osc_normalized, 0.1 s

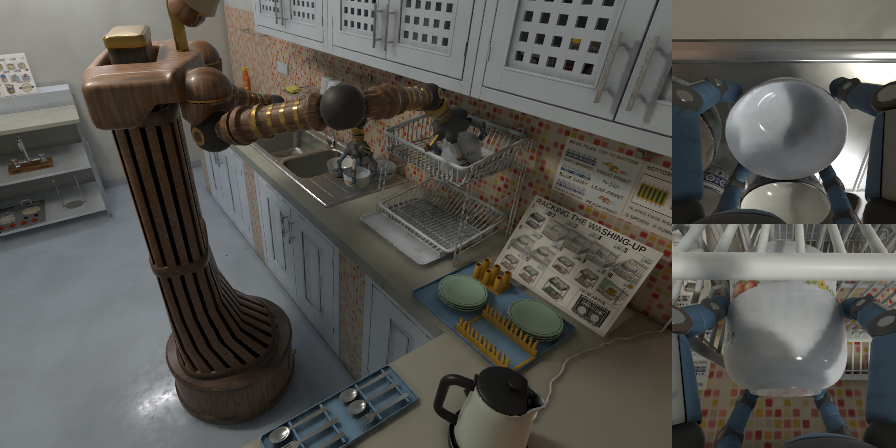R 934 -290 431, 69 18 -70, 30 81 51, 131, tips 0 -92 178, 93 5 180, -1 58 179, -56 5 178. L 754 302 71, 0 0 -100, -51 -86 0, 141, tips 0 83 179, 78 0 179, 0 -78 179, -81 0 179. Base. Camera 78 -1462 980, 25 80 -54, 95 -31 0

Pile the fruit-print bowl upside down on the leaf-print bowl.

[0.015, 0.012, -0.051, -0.014, 0.070, -0.002, -0.19, 0.000, 0.000, 0.000, 0.000, 0.000, 0.000, 0.002, 0.006, 0.006, 0.000, 0.000, 0.000, 0.000, 0.000, 0.000, 0.000, 0.000, 0.000, -0.37, 0.000, -0.007, 0.000, -0.009, 0.000, 0.000, 0.000, 0.009, 0.000, 0.009, 0.000, 0.000, 0.000, 0.000, 0.000]
